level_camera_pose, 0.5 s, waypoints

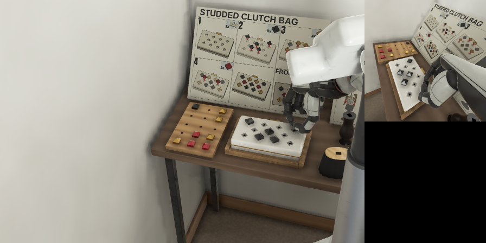R 235 975 1088, -31 94 -14, -33 4 94, 4, tips 25 48 155, 26 83 156, 9 64 89, -14 61 80, -31 59 72. Camera 1026, -6 65 76, 100 9 0
R559744522469594486467504594004t500500500i500500500m500500500r500500500l500500500

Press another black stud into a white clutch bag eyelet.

R559746522469594485466504594000t501507497i501494498l501500500
